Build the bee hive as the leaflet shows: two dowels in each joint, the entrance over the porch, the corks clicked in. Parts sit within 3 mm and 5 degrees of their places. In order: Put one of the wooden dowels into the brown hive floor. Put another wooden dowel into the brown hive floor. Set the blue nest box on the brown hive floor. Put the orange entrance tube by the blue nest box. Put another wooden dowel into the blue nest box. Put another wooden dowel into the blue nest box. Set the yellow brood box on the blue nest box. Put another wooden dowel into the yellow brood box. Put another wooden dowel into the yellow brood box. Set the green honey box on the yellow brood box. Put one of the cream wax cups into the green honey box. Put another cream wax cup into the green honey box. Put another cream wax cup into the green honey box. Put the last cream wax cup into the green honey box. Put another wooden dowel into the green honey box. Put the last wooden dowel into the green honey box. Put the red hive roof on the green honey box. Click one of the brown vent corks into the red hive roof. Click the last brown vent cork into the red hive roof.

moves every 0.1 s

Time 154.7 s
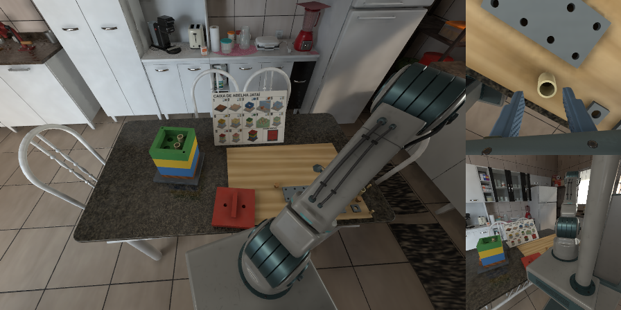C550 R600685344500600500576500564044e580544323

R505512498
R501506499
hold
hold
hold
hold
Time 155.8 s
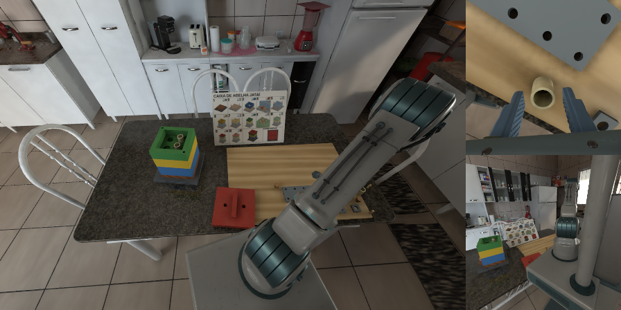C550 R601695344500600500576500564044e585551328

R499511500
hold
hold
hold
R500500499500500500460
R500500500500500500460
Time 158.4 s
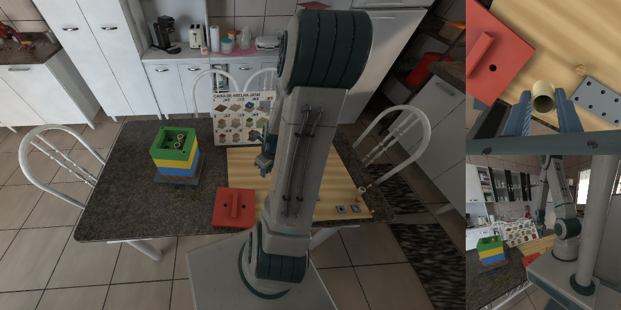C550 R535657365500600501577499564026e532524320

R448483517
R447484517
R447484517
R447485517
R447485518
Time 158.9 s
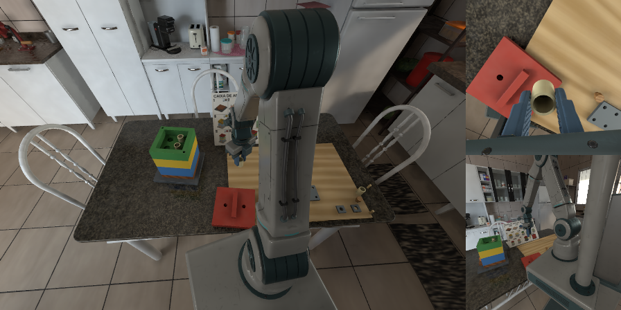C550 R508649374500600500577500564026e521523319

R446486517
R446487517
R446488517
R446488518
R446489518
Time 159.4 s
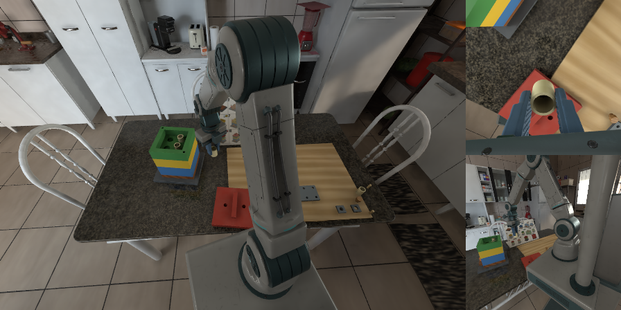C550 R481642383500600500577500564026e511526323

R446489517
R446490517
R445491518
R445493518
R445494518
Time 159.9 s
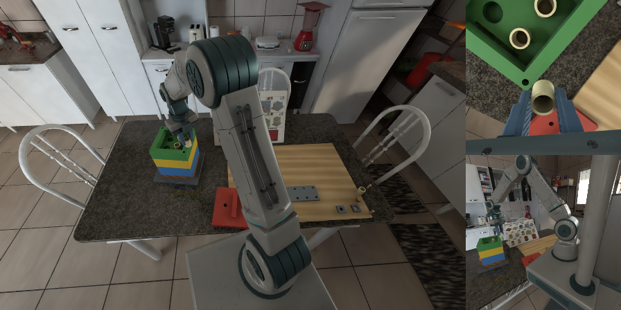C550 R454637392500600500577500564026e499534330

R445495517
R446498517
R452503515501501501500
R460507513
R474509508
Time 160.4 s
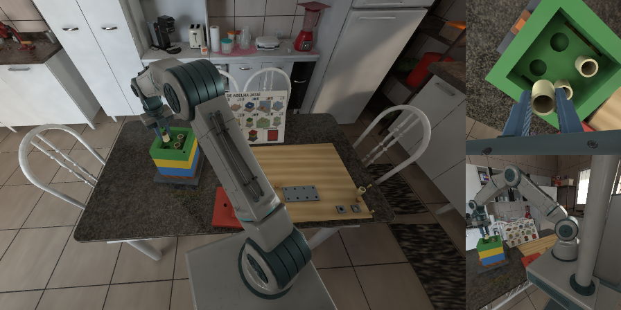C550 R430638400499600500578500563026e485547338

R486510504
R496507502
R499503501500500500500
hold
hold
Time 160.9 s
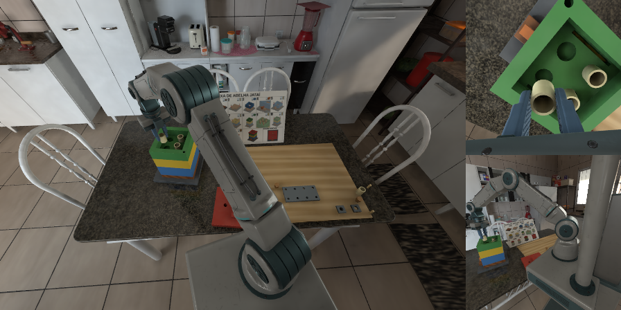C550 R428640401499600500578500563026e482550339

hold
R501506500
R501512500
R501518500
R501519500
R501518500
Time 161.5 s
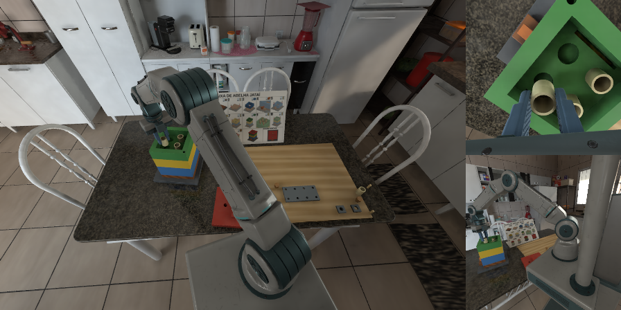C550 R428647401499600500578500563026e481552341

R500516500
R500512500
R500509500
R500506500
R500507500
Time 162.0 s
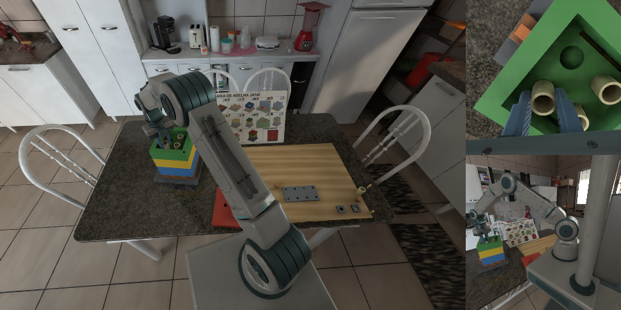C550 R428652401499600500578500563026e480555342

R500507500
R500507500
hold
hold
hold
R501501500500500500518
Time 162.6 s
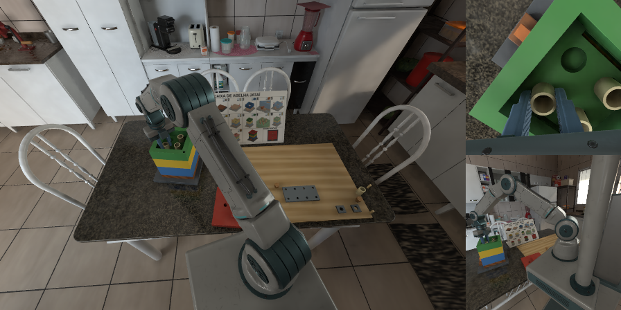C550 R428655401499600500578500563026e479556343

hold
hold
R500500500
R500495500
R499486500
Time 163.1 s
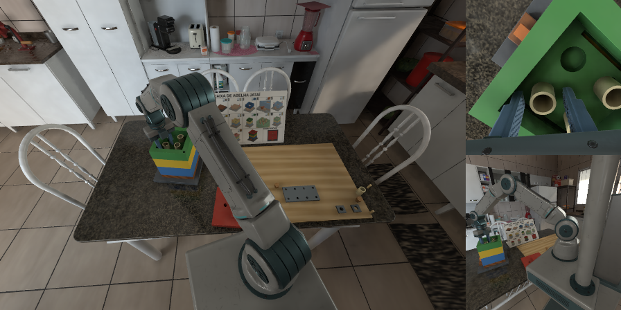C550 R428654401499600500578500563044e479555342

R501478500
R503474499
R512476498
R524481497
R538487495500501500500
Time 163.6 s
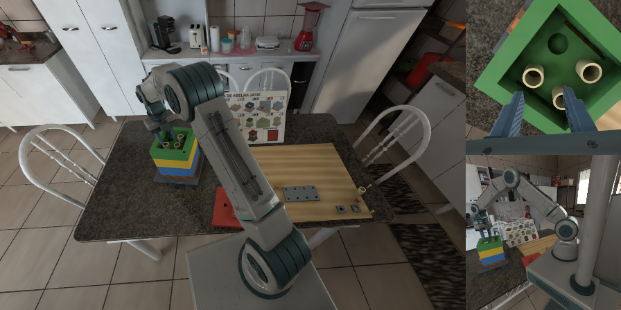C550 R434643400499600501578500563044e484548339

R548492493
R555496492500502500500
R557498492
R558500492499502500500
R557502491499502499500
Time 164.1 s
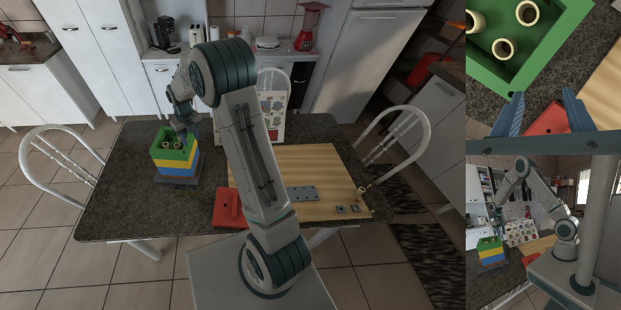C550 R462642396499600501580501561044e499536333

R557504491499502499500
R557504491500502500500
R558504492500502500500
R558505492
R557506492500502499500
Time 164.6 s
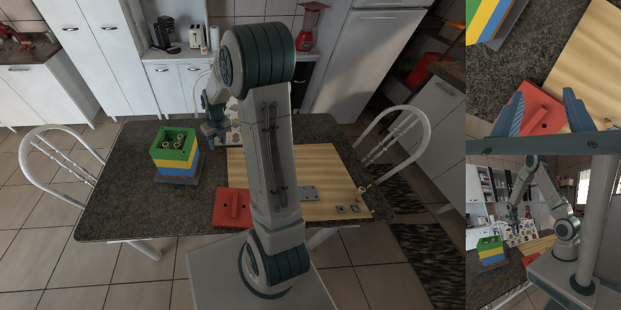C550 R490645391499600501581500559044e512529329

R556507491
R556507491500502500500
R556508491
R557508492499502500500
R557508492
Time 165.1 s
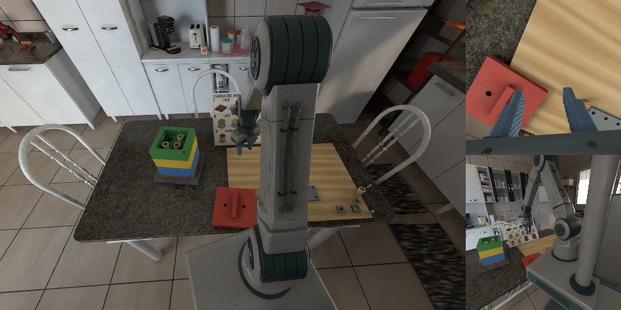C550 R519649386499600500583500556044e523527326

R557509492500502500500
R556509491500502500500
R556510491500502499500
R556510492500502499500
R556510492
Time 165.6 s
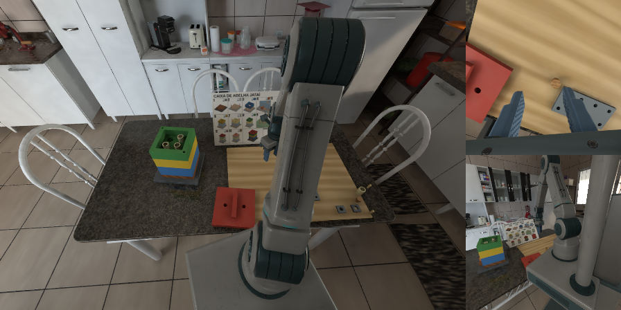C550 R547654382500600501585500553044e535527327

R556510492500502500500
R556511491
R556511491500502500500
R556512492
R555512492500502499500
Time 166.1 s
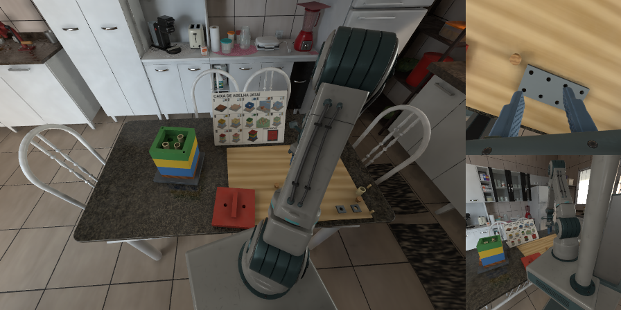C550 R576659377499600501586500551044e549531329

R555513492500502499500
R555512492
R556513492500502500500
R556513492500502500500
R555514492500502500500
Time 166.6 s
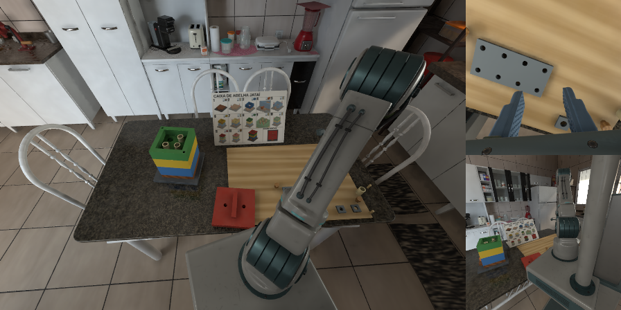C550 R604666373499600500588500548044e565539331

R555514492
R554516492500502499500
R554516492
R554517492500502500500
R555517492500502500500
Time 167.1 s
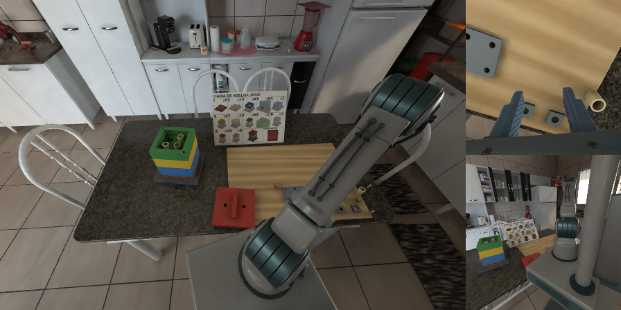C550 R632674368499600500589500545044e582551330

R554519492
R552521492501502499500
R547522493
R541522494
R529520496500501499500
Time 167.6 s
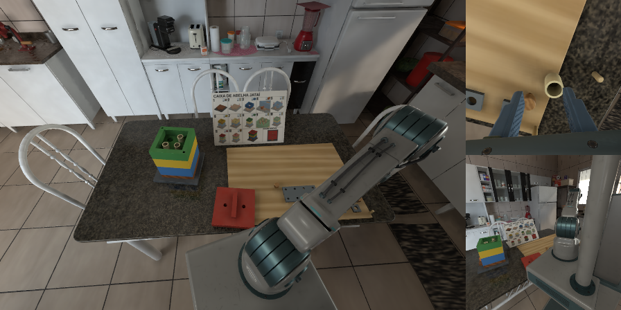C550 R655684365500600501590500543044e597568329

R517517497
R508511499
hold
hold
hold
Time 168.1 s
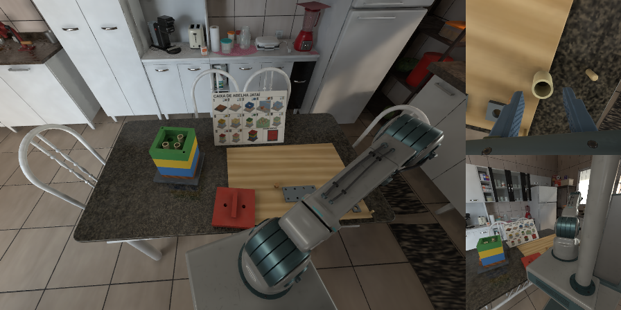C550 R659688364500600501590499543044e601574329

hold
R499506500
R499512500
R499517500
R500518500
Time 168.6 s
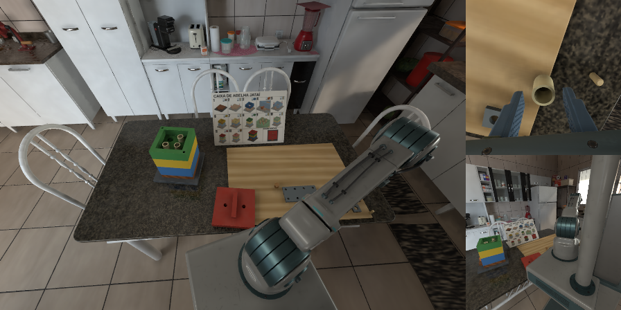C550 R658693364500600501590499543044e601576329

R500516500
R500512500
hold
hold
R500500500
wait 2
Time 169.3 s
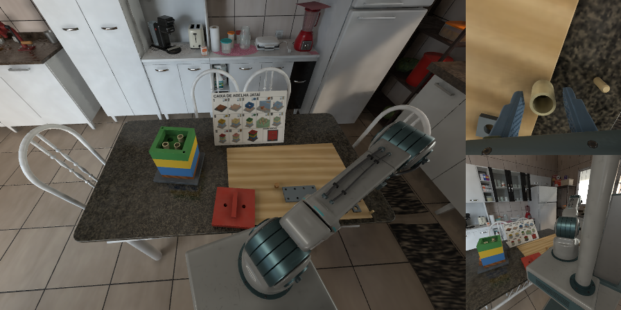C550 R658697364500600501590499543044e603580330

R500500500500500500460
R500500500500500500460
R500500500500500500464
hold
R499495500
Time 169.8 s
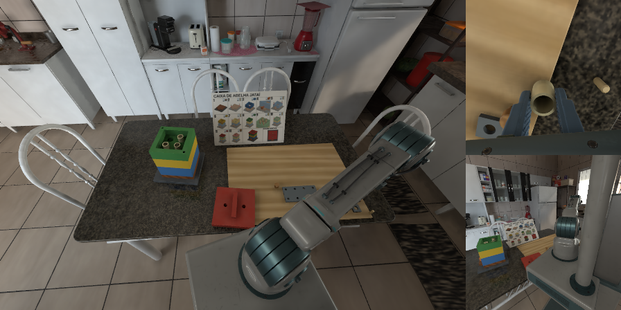C550 R658697364500600501590499543027e603580330

R499486500
R494477501
R484471503
R470469506
R459469509500499501500
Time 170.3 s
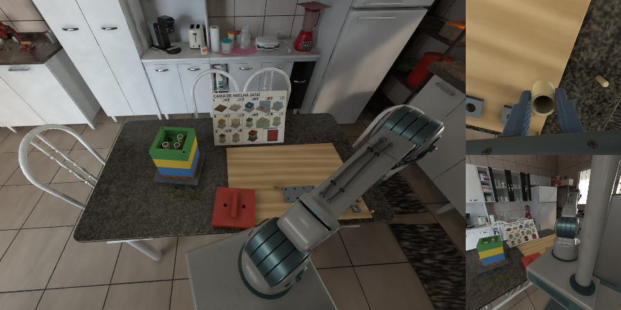C550 R650685366501600501590499543027e597569330

R451471510500498501500
R448474511e465464507
R447476511499498500500e464467507
R446478511499498500500e465470505
R446479510e466472502
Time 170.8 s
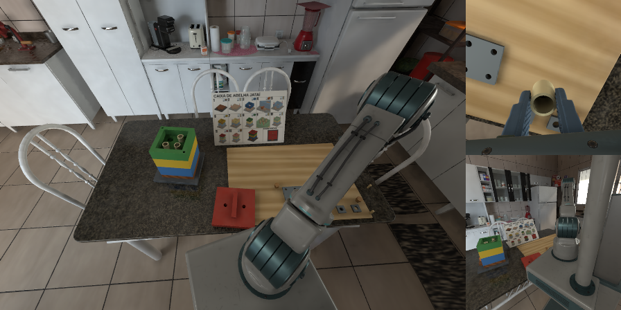C550 R624672372501600501589499546027e581551332

R446481511500498501500e466475502
R445482512
R445483512500498501500
R445483511500498500500
R445483511
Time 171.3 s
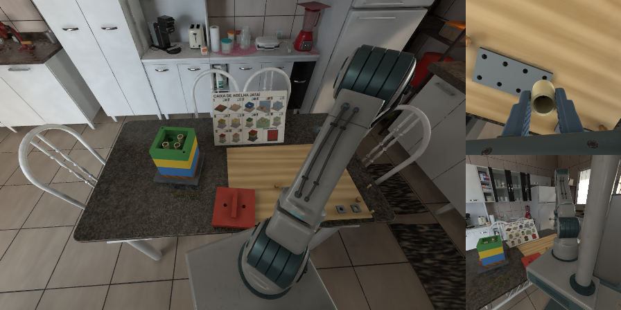C550 R596663378500600501587499549027e563539333

R445484511500498500500
R444485511
R444486511499498501500
R444486512
R445486512500498501500
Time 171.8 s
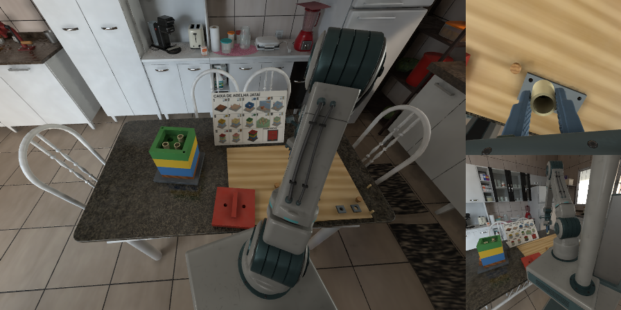C550 R568656384500600500586500551027e547532331

R444486512500498500500
R444487511500498500500
R444487512500498500500
R444488512
R444488512500498501500
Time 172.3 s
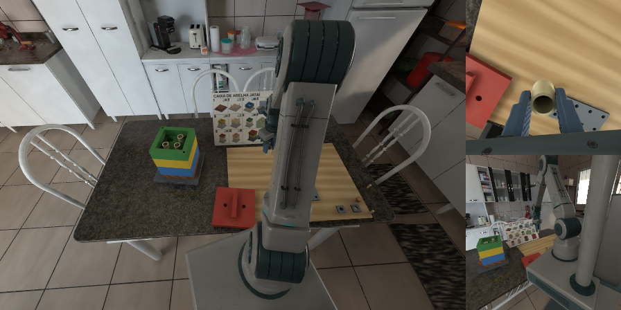C550 R540649390500600500585500553027e533528329

R443489512
R444489512500498500500
R444489512500498500500
R444489512
R443490512500498500500
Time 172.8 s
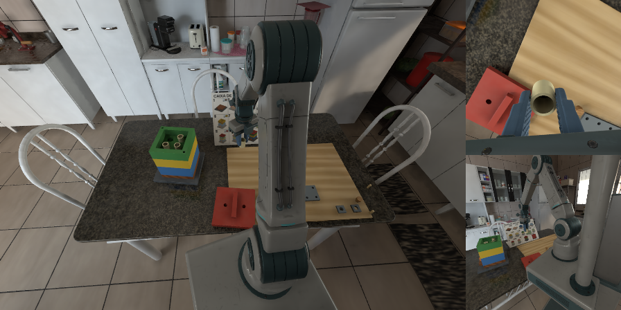C550 R511644396500600500583500556027e522529330

R443491512500498500500
R443491512500498500500
R444491512
R443492511500498501500
R443493511
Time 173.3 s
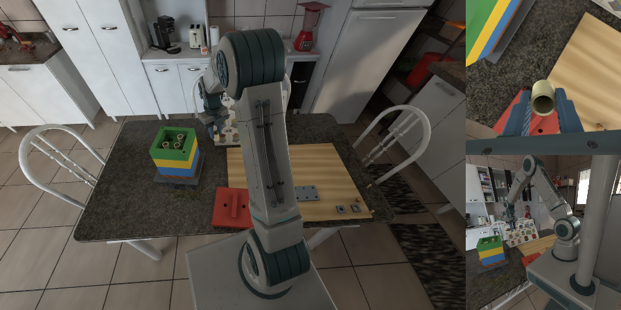C550 R482639402500600500581501559027e510533334

R443493512500498500500
R443494512501498500500
R442495512
R442496512500498501500
R443497512500498500500
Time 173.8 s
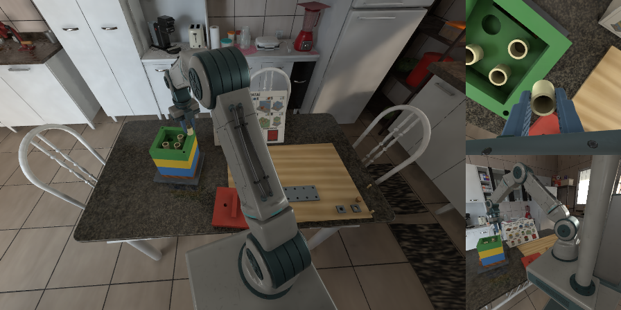C550 R454636409499600499579501561027e497542340

R443499512500498500500
R446502510
R453506509501499501500
R465509507501498501500
R479510505
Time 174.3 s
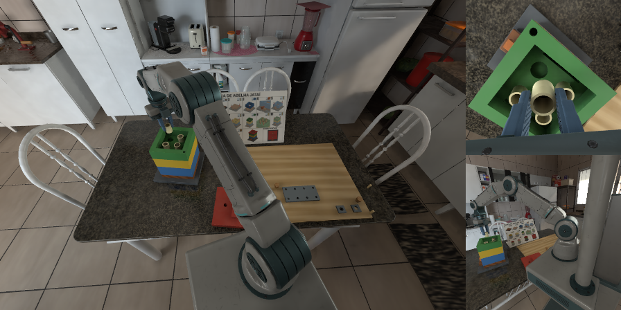C550 R431638414499600500577500563027e483556346

R490508502
R497504501
R499501500
hold
hold
R501506500
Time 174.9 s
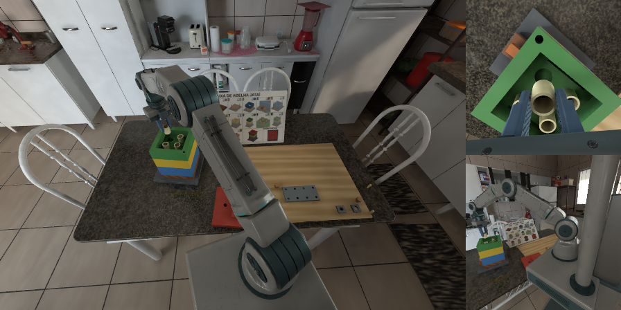C550 R429640414499600500577501563027e481559347

R501512500
R501518500
R500519500
R500518499
R500516500
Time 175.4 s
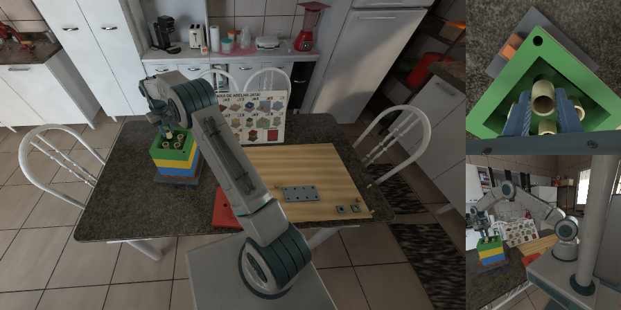C550 R429648414499600500577501563027e480562348

R500512500
R500509500
R500507500
R500507500
R501507500
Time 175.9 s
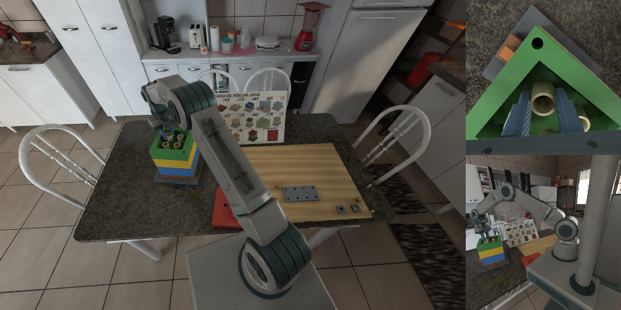C550 R429653414499600500577501563027e479564349

R501506500
R500504500
hold
hold
hold
R500500500500500500517
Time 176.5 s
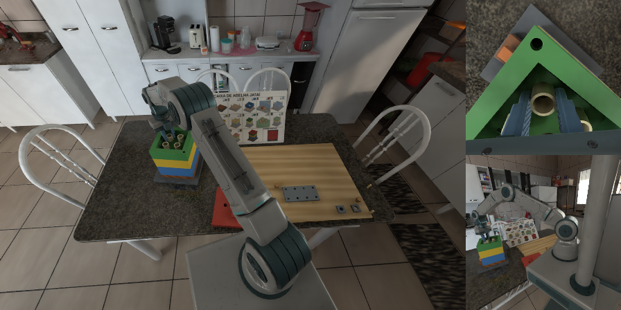C550 R429655414499600500577501563027e479564349

hold
hold
hold
R500495500
R500486500
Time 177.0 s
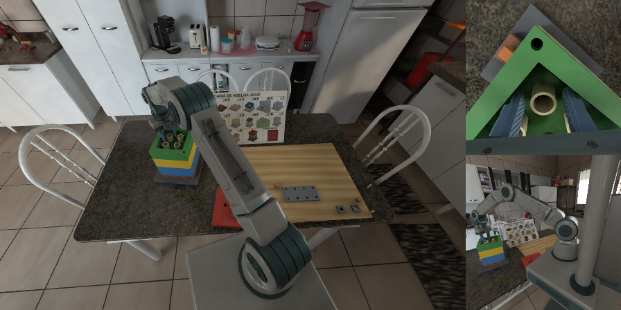C550 R429654414499600500577501563044e479564349

R502478500
R504475499
R513477496
R525481492500501500500
R539486488500502500500
